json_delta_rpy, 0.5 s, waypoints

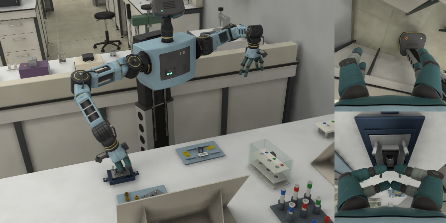R 398 -485 38, 11 35 -93, -94 34 1, 12, tips 19 -14 109, 19 14 109, -19 8 105, -19 -8 105. L 279 402 211, 0 0 -100, 0 -100 0, 112, tips 19 66 131, 19 -66 131, -19 -66 131, -19 66 131. Base. Camera 1520 -1048 988, -72 50 -48, 59 81 -4

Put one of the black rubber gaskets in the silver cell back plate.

{"right": {"position": {"x": -0.3, "y": 0.7, "z": -10.0}, "rotation": {"roll": 0.0, "pitch": 0.1, "yaw": 0.0}, "grip": 0.08, "thumb": {"thumb_x": 0.0, "thumb_y": 0.0, "thumb_z": 0.3}, "index": {"index_x": 0.0, "index_y": 0.1, "index_z": 0.4}, "middle": {"middle_x": 0.0, "middle_y": 0.4, "middle_z": -0.9}, "ring": {"ring_x": 0.0, "ring_y": -0.4, "ring_z": -0.9}}, "left": {"position": {"x": -0.7, "y": 1.2, "z": -0.3}}, "base": {"forward": -0.1, "left": -0.1, "turn_left": 0.0}}
